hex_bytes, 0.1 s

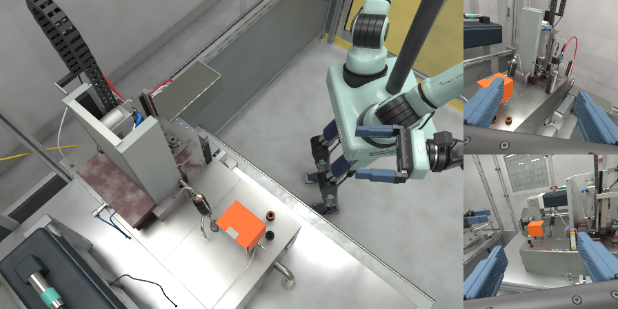R 174 630 836, -41 7 -91, -91 0 41, 94. L 243 669 357, -98 15 16, 16 2 99, 94. Camera 955, -5 88 47, 100 5 0

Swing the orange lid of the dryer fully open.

80080080080080080000079A79590588F79876C000
